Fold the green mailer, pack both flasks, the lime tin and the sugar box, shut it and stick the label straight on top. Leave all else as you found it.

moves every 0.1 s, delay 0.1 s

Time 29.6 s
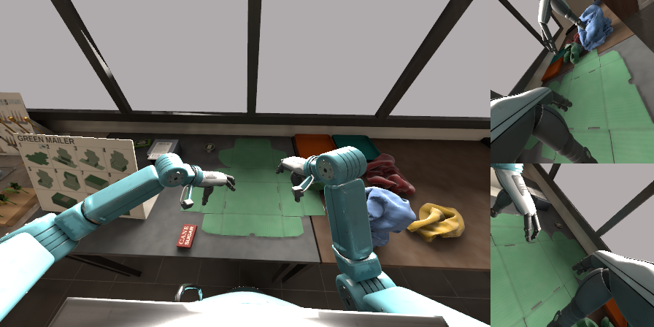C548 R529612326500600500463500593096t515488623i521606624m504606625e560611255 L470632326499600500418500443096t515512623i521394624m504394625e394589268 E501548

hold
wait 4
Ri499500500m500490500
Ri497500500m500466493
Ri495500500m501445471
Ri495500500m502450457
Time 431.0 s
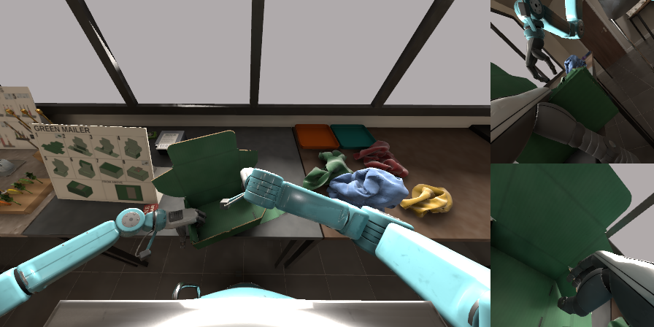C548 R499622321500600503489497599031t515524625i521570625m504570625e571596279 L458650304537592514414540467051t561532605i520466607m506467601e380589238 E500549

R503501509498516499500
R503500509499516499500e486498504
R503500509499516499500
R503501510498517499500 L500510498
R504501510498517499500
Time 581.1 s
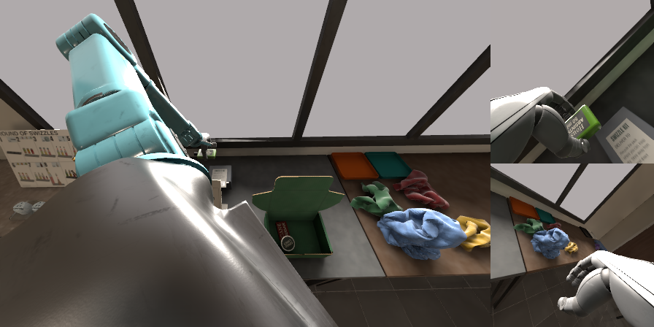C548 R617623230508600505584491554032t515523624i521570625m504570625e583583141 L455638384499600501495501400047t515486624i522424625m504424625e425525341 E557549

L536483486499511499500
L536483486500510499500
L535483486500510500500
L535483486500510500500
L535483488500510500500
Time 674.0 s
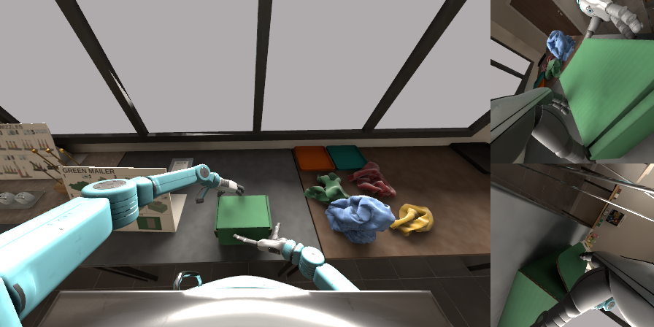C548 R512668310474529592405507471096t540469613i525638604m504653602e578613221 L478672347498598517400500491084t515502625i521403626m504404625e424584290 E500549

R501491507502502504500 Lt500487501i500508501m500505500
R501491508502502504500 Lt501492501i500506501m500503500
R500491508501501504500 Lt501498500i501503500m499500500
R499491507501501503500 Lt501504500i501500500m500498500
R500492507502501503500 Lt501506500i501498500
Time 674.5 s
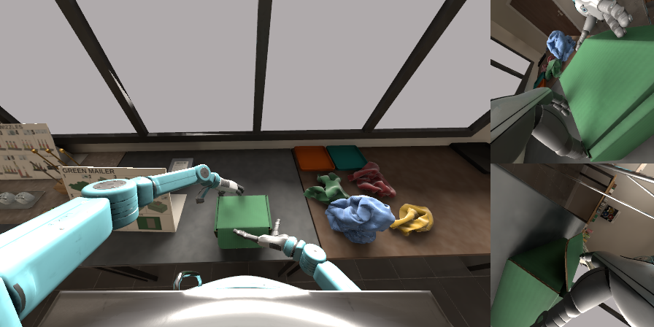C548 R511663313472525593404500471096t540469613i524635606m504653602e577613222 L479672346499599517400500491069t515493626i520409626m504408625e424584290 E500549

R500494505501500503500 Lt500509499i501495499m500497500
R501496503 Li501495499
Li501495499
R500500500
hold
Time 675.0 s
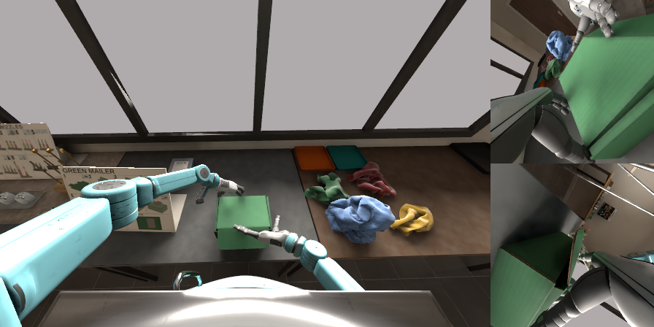C548 R512661315472523593404498472096t540469613i525634607m504653602e577613223 L478672346499599517400500491083t515502625i521403625m504405625e424584290 E500549

hold
R500500499499500500500
R500501496494501499500
R500502493487501498500 Li501500500
R500502491484500497500
R500502491484500497500
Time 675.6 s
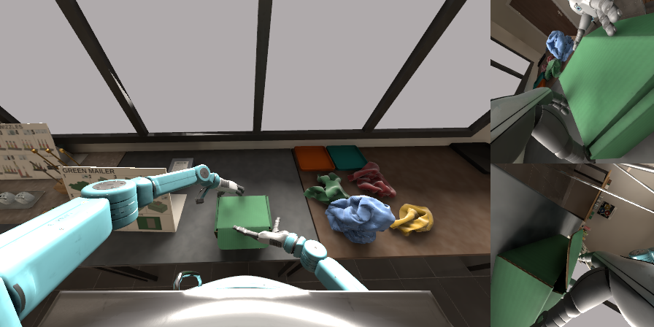C548 R511662313473535590404496473096t540469613i525634607m504653602e587610227 L479672346499599517400500491083t515502625i521403625m504405625e424584290 E500549

R500503490484500498500 Li501501500
R500504489483500499500
R502505488483500499500
R503506487482500499500
R502507486482500499500
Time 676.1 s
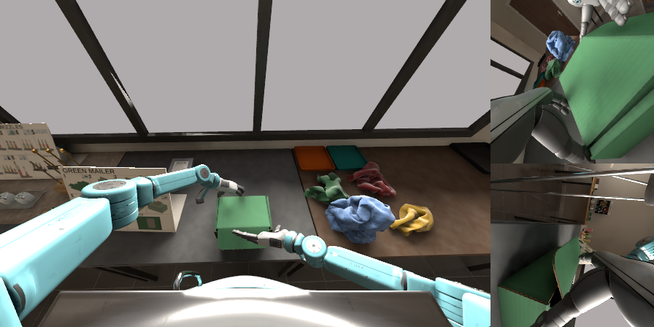C548 R512664308475558578403493475096t540469613i525634607m504653602e601600248 L479672346499599517400500491083t515502625i521404625m504405625e424584290 E500549

R501507486483499499500
R500507486484499499500
R500506487486499499500
R500504492491500500500
hold
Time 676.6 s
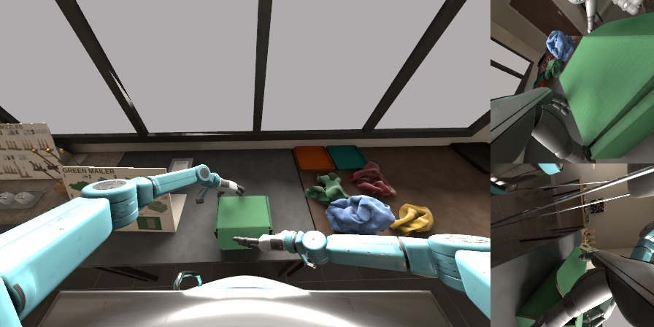C548 R512669300477578558403488478096t540469613i525634607m504653602e603591264 L479672346499599517400500491083t515502625i521404625m504405625e424584289 E500549

hold
hold
hold
hold
R500502497499500500500 Li500500499
R500505494498500500500
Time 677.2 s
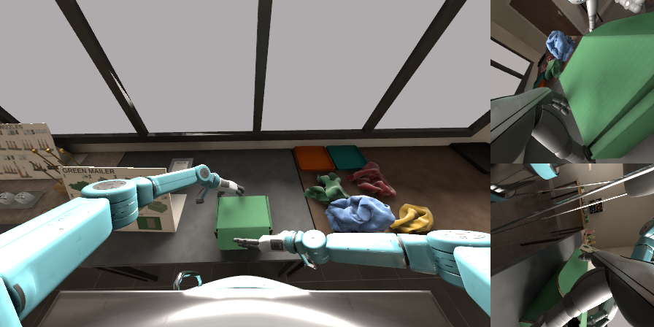C548 R512669299477580555403487478096t540469613i525634607m504653602e603590265 L479672346499599517400500492083t515502625i522404625m504405625e424584290 E500549

R500506493497501500500
R501505493497501500500 Li500499500
R501505492497501501500
R501506492497501501500
R501506493497501500500 Li500500501
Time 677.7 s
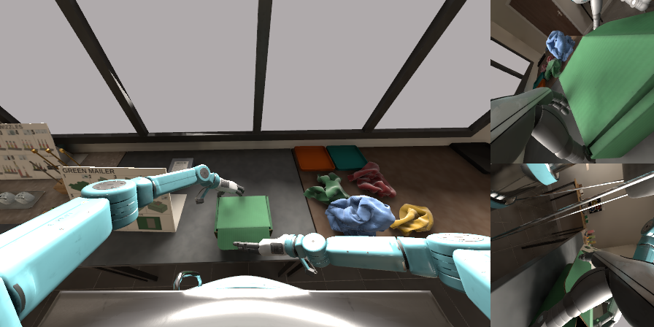C548 R513672295477582552403485480096t540469613i525634607m504653602e603591263 L479672346499599517400500492083t515502625i521404625m504405625e424584289 E500549

R501505494497501500500
R501505495
R501506495499500501500
R500508497500500501500
R500508501503500500500
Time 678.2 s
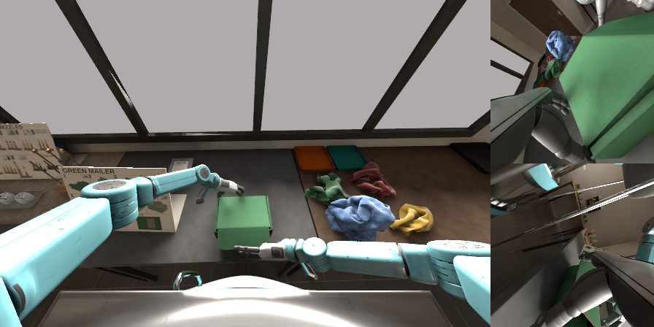C548 R513675292477584549403484482096t540469612i525634607m504653602e603593261 L479672346499599517400500492083t515502625i521404626m504405625e424584289 E500549

R499505504507500500500 Li500501500
R499502505510500500500
R500502506512500501500
R500503507512500501500
R500503507512500500500
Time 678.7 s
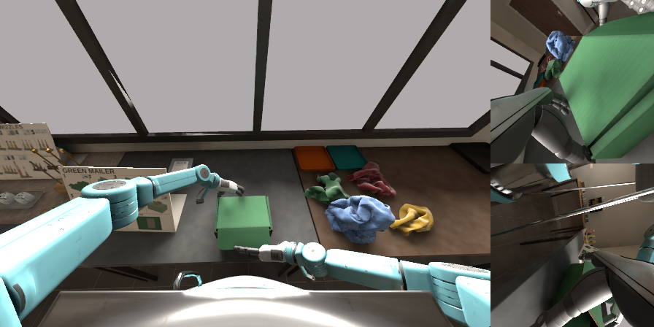C548 R513677294476577559403485480096t540469612i525634607m504653602e601600250 L479672346499599517400500492082t515502625i521405626m504405625e424584290 E500549

R499502508513501500500
R500501508512501500500
R501500508510501500500m499498503
R501498510510501500500m499497504 Li500499500
R501498510510501500500i499501499
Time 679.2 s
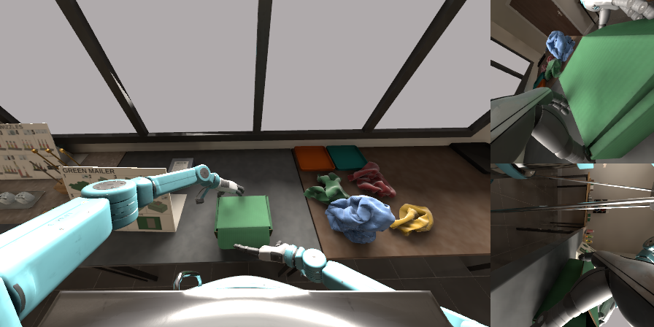C548 R513677299475562575403489477096t540469612i526635607m504654601e591608230 L479672346499598517400500491082t515502625i521405626m504405625e424584290 E500549

R500499507m499496504
R500499504m499496504
hold
Rm500496504
Li502500500
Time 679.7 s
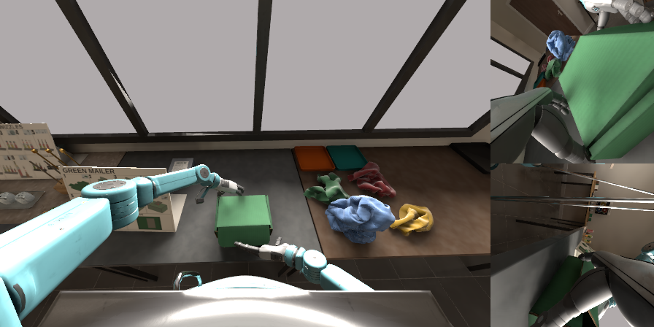C548 R513677301475556579403491476096t540469612i526634607m504653602e589610227 L478672347498598517400500491083t515502625i520404626m504405625e424584290 E500549

R500498505m501497503
R500496508
R500495510501501500500m501498503 Li502501500
R500494509502501500500
R499494509503502500500
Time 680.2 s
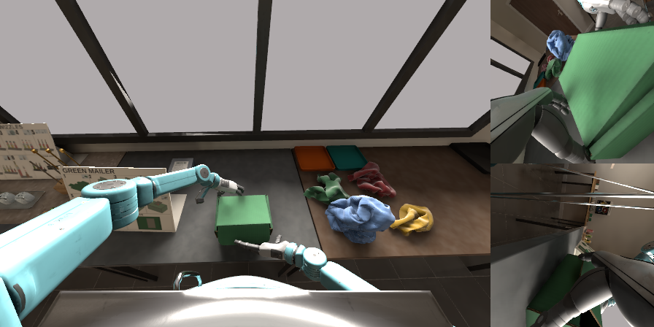C548 R513675303474555580404492475096t540469612i527635607m505654601e589609229 L478672347498598517400500491082t515502625i521405625m504405625e424584290 E500549

R499494510504502501500m500495506
R499495509503502501500m500495505
R499495509503502500500m500497504
R499494510503502500500m499498501
R499494510502502500500 Li502499500
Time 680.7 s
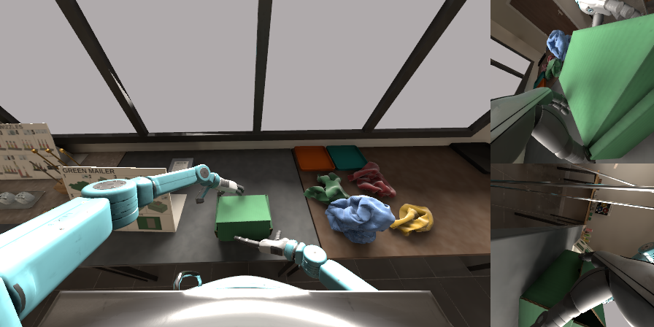C548 R513672307474549583404492475096t540469612i527635607m504655600e587610228 L478672347498598517400500491082t515502625i521405625m504405625e424584290 E500549

R499494510502502500500m499503496
R499494510502502500500m500503496
R498495507502502500500m500503496
R498497504m501503496
Rm502501498 Li502499499
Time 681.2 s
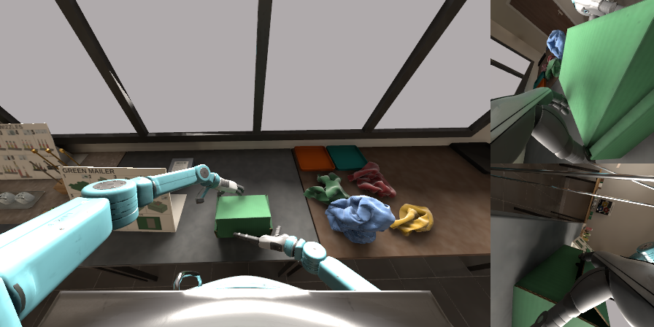C548 R513670309475546585403493475096t540469612i526635606m503659595e586611228 L478672347498598517400500491083t515502625i521404625m504405625e424584290 E500549

Rm503500499
Rm503500500
Rm503502498
R499499502499501500500m503502496
R499496504497501500500m502500500
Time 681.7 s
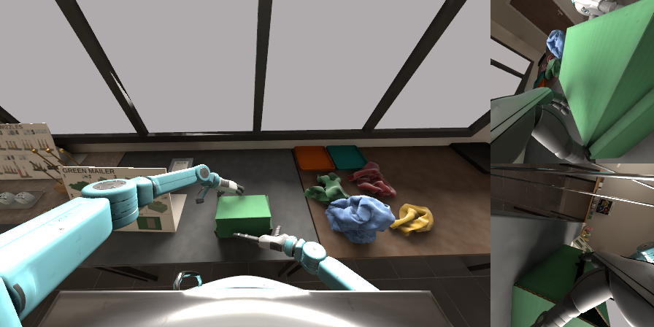C548 R512670309475546585403493475096t540469612i526635606m506660593e586611228 L478672347498598517400500491083t515502625i521404625m504405625e424584290 E500549

R500493507496501500500m500494508e511495515 Li502499501
R500493508495501500500m498493510
R499494508495501500500m497493510 Li501499501
R499495509495501500500m496493510 Li501500500
R500496508496501500500m496493509
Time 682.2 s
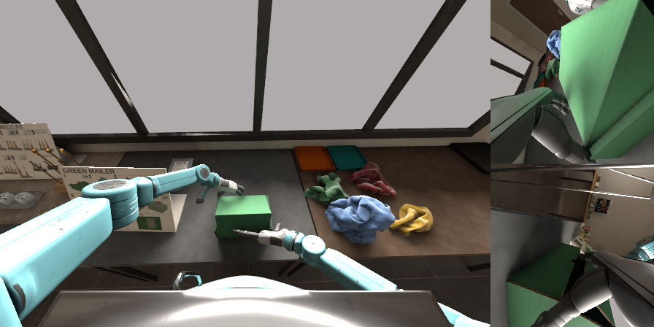C548 R512667312474552582404492475096t540469612i526634607m505659594e592608235 L478672347498598517400500491083t515502625i522403626m504405625e424584290 E500549

R500497506m496493509 Li501501500
Rm497496506
R501500502499502499500m498502497
Rm500503496
Rm501503496 Li501501500
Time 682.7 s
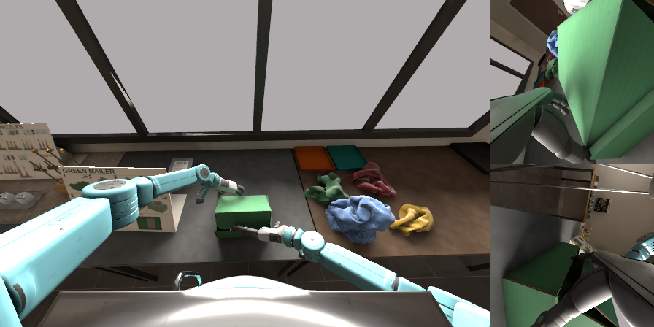C548 R512666313475554580403492476096t540469612i525634607m503657597e595606241 L478672347498598517400500491083t515502625i521404625m504405625e424584290 E500549

Rm503500500
Rm503499501
Rm504498503
R499501501496500500500m503495507
R500501500491500500500m502493509
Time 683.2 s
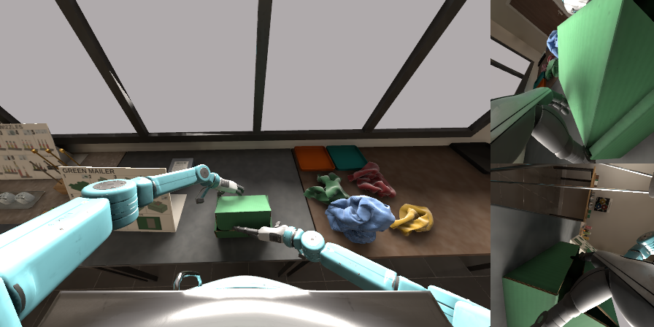C548 R512666313475556579403491476096t540469612i526634607m506659594e595605243 L478672347498598517400500491083t515502625i521404625m504405625e424584290 E500549

R501502501488500499500m500493509
R502503502486501499500i499502498m498493509
R503504502486501499500m496492509
R503504501486501499500m494492509
R502504500486501499500m493493508 Li501500500
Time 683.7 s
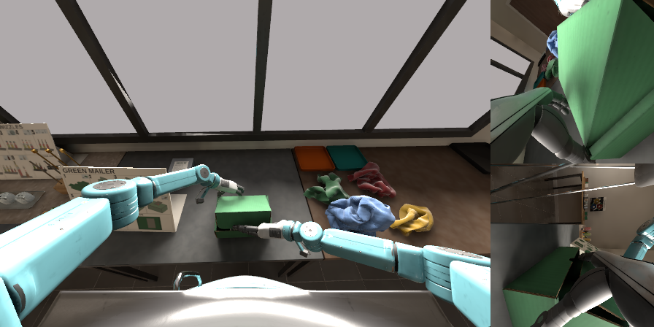C548 R512668313474571566404486477096t540469612i525634607m505655600e600597259 L479672347498598517400500491083t515502625i521404625m504405625e424584290 E500549

R502504500486501498500m494492508
R502504500486501498500
R502503499486502498500m498496504
R503503498487503497500m502497502
R504503499487503496500m505499500
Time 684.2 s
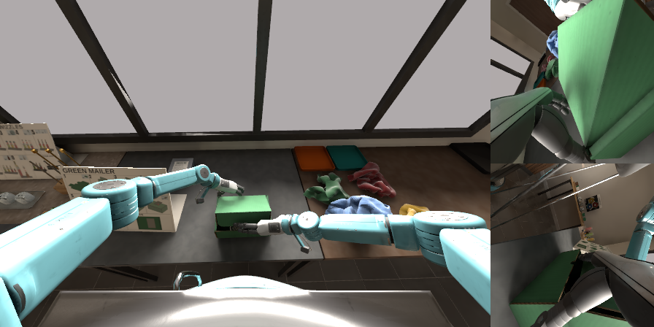C548 R512669311477585548403484481096t540469612i525634607m501652604e599587274 L479672347498598517400500491083t515502625i521404625m504405625e424584290 E500549

R503502499490502497500m507500500
Rm506500500 Li501499500
Rm501497504
Rm495497504
R501501501m492497504 Li501500500
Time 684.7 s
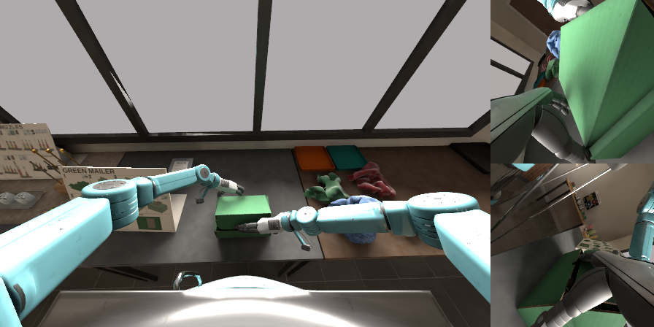C548 R513670310480590539402485484096t540469612i525634607m510654601e596582281 L478672347498598517400500491083t515502625i521404625m504405625e424584290 E500549

Rm492497504
Rm492497504
Rm492497504
Rm492496504
Rm492498502
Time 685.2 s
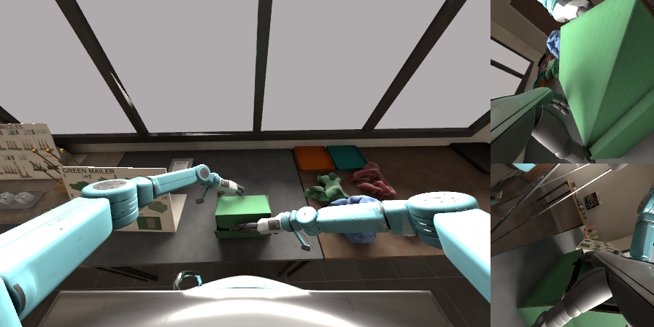C548 R513670310480590539402485484096t540469612i525634607m505654602e596582281 L479672347499599517400500491083t515502625i521404625m504405625e424584290 E500549

Rm493503496
Rm495503496
Rm498503496
Rm502503496
Rm504503496 Li501500500
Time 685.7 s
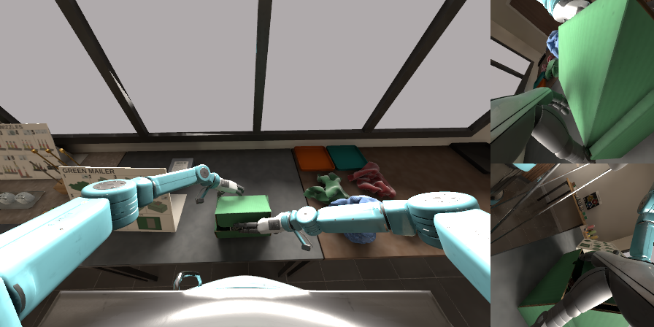C548 R513670310480590539402485484096t540469612i525635607m503657597e596582281 L478672347499599517400500491083t515502625i521404625m504405625e424584290 E500549

Rm505503496
Rm504502497
Rm500501499
Rm495499501
Rm491496505
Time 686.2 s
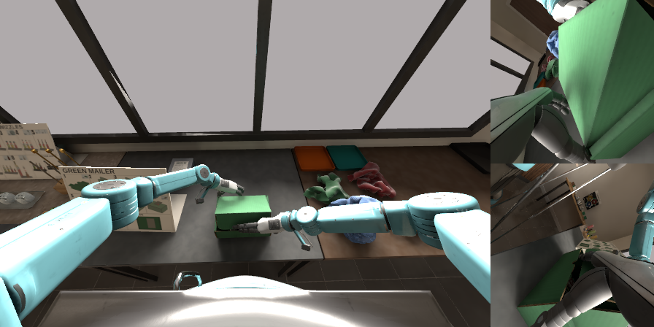C548 R513670310480590539402485484096t540469612i525635607m509661592e596582280 L478672347499599517400500491083t515502625i521404625m504405625e424584290 E500549

Rm492493510
Rm492493509
Rm492492509
Rm494492509
Rm496492509
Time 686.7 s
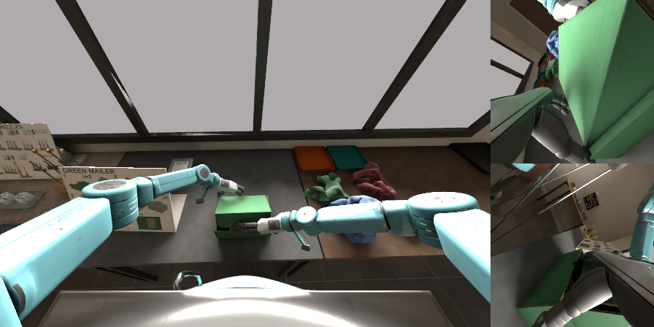C548 R513670310480590539402485484096t540469612i525635607m501655599e596582281 L479672347499599517400500491083t515502625i521404625m504405625e424584290 E500549

Rm500493508
Rm504492509
Rm507493507
Rm507495505
Rm504498501
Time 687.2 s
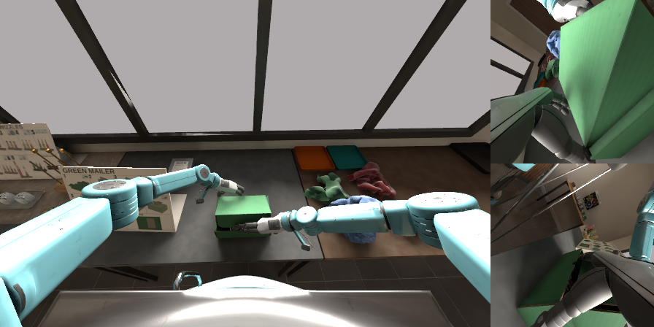C548 R513670310480590539402485484096t540469612i525635607m509650606e596582281 L479672347499599517400500491083t515502625i521404625m504405625e424584290 E500549

Ri501503497m498502497
Rm492505494 Li501501501
Ri501503497m492505495
Ri501503496m492502498
Rm492498502
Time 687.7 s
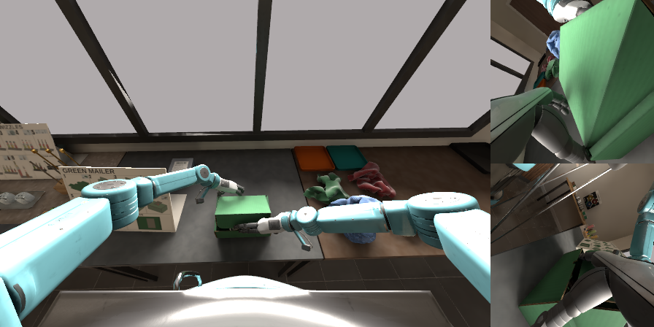C548 R513670310480590539402485484096t540469612i526636605m507655599e596582281 L479672347499599517400500491083t515502625i521404626m504405625e424584290 E500549

Rm492497504 Li501501500
Rm492497504
Rm493497504
Rm495495505
Rm498496504 Li501500500
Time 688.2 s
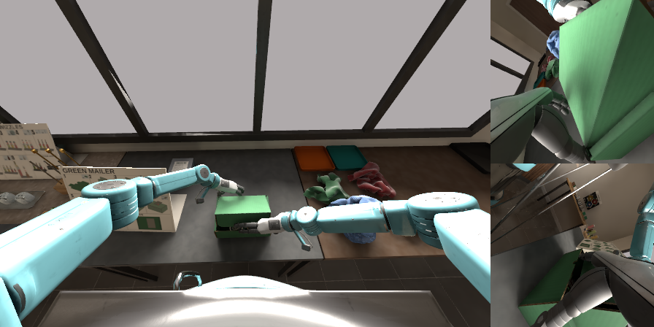C548 R513670310480590539402485484096t540469612i526636606m501654602e596582281 L479672347499599517400500491083t515502625i521405626m504405625e424584290 E500549

Rm501499501 Li502500499
Rm504499500
Rm506500499
Rm505499500
Rm502499501 Li501499500
